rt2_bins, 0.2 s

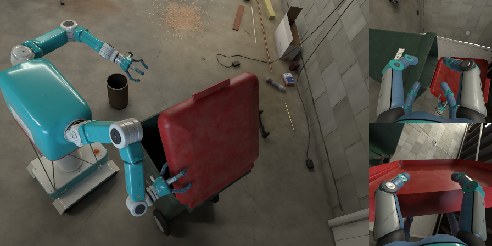R 242 -686 1056, 99 -12 11, -14 -22 97, 104, tips 0 -59 123, 58 0 123, 0 59 123, -59 0 123. L 515 -111 924, 43 -84 -32, 82 21 54, 67, tips 0 40 123, 41 0 123, 0 -41 123, -40 0 123. Camera -135 -841 2111, 45 26 -86, 71 -68 17

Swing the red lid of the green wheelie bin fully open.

0 123 104 140 154 116 130 43 128 128 128 128 128 128 128 128 128 128 128 128 133 156 100 140 139 138 119 128 128 128 128 128 128 128 128 128 128 128 128
